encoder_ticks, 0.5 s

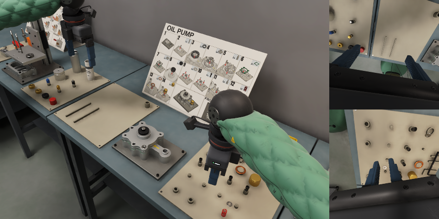R joints 95 55 -87 121 -84 94 -43, 654 -227 867, 0 1 -100, 95 32 0, 23. L joints 97 62 -77 110 100 -107 50, 698 360 983, -1 0 -100, 0 -100 0, 110. Torso joints 457. Base. Camera 251 -380 1388, 62 50 -61, 64 -77 3
3126,2679,1060,3422,1091,3119,1557,23,3151,2750,1169,3299,3181,836,2619,110,457,0,0,2048

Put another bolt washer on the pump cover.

3114,2734,1045,3412,1071,3104,1696,24,3149,2750,1168,3300,3179,838,2618,110,460,0,0,2048
